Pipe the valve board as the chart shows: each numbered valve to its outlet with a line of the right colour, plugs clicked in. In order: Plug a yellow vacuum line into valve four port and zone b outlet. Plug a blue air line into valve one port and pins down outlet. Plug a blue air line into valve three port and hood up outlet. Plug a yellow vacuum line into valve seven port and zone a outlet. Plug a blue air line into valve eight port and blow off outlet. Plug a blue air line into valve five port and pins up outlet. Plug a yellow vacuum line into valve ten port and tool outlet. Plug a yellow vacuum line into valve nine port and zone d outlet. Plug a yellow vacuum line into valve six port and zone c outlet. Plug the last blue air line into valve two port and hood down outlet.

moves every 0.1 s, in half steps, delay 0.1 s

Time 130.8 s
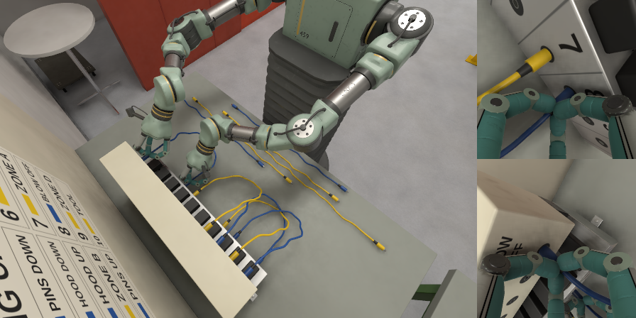C562 R425664339454577455555564554001t500495629i510504634m491504634e454624436 L452698329454577455445436447002t500505628i510496634m490496634e546636340

hold
hold
hold
hold
hold
hold
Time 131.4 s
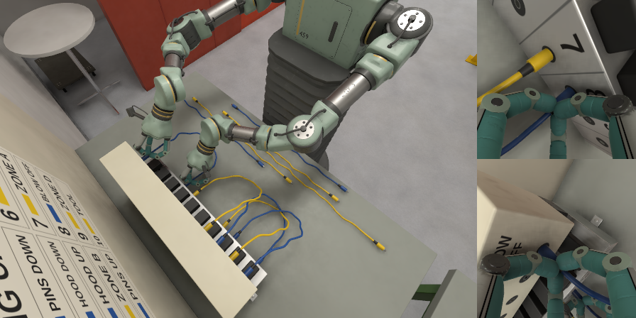C562 R425664339454576455555564553001t500494629i510503635m491504634e454624437 L452698329454576455445436447002t500506629i510497634m490497634e547637339

hold
R509496505t500508495m520490482 L507496506t500492495i480509483
R513496507t500506496i483493485m517492485 L510496509t500495497i484507486m516507486
R516494510t500497501i493499493m506498493 L513494512t500503501i494501493m506501493
R517488513t500495503i499503497m500502497 L517490515t500506503i500497497m500498497
R524476519t500488503i506507498m493507498 L522478520t500512504i506493499m494493499
